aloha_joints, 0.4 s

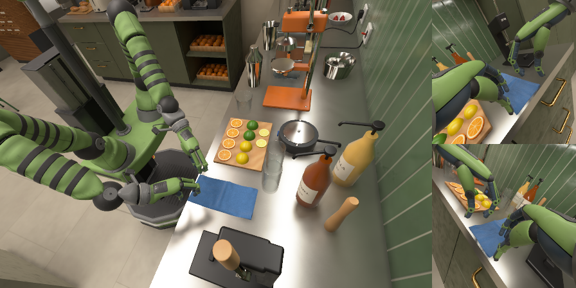R joints 70 7 51 124 60 29 -109, 546 -314 62, 23 24 -94, 79 51 33, 41, tips 15 11 147, 23 67 144, 6 68 144. L joints -62 36 -23 114 27 -12 -19, 544 -201 65, 24 -26 -94, -80 49 -34, 35, tips 15 -16 146, 23 -66 143, 6 -66 143. Torso joints 374. Camera 828 -547 707, -30 56 -77, 94 32 -14
[-1.086, 0.624, -0.396, 1.983, 0.474, -0.212, -0.337, 0.29, 0.015, -0.016, 0.146, 0.023, -0.066, 0.143, 0.006, -0.066, 0.143, 1.228, 0.114, 0.898, 2.170, 1.045, 0.506, -1.905, 0.35, 0.015, 0.011, 0.147, 0.023, 0.067, 0.144, 0.006, 0.068, 0.144, 0.374]

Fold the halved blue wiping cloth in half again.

[-1.093, 0.637, -0.396, 1.975, 0.482, -0.217, -0.334, 0.29, 0.015, -0.016, 0.147, 0.023, -0.066, 0.143, 0.006, -0.066, 0.143, 1.251, 0.099, 0.894, 2.183, 1.101, 0.535, -1.956, 0.27, 0.015, 0.016, 0.147, 0.023, 0.063, 0.143, 0.006, 0.064, 0.144, 0.374]
